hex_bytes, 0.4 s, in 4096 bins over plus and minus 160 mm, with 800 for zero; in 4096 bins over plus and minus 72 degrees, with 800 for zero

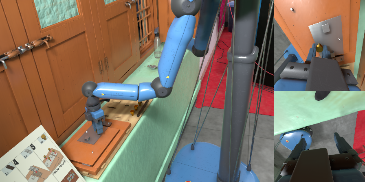R 234 657 1740, 0 100 0, 47 0 88, 94. L -255 717 978, 0 100 0, -63 0 77, 24. Base. Camera 791, -4 47 88, 100 9 0

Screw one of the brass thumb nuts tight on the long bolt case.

80080080080080080000080A8048077F97FBDBAFFF7FE800801
